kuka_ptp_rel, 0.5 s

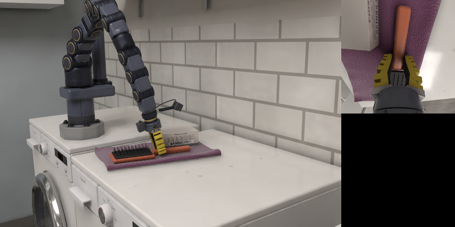R joints -18 19 17 25 -10 7 -78, 415 92 32, 5 24 -97, 97 -23 0, 20. Camera 1329 -448 353, -83 53 -20, 54 84 -2

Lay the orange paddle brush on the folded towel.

PTP_REL {A1 -0.05, A2 0.01, A3 0.10, A4 0.00, A5 -0.02, A6 -0.01, A7 -0.14}
GRIP(38.9)
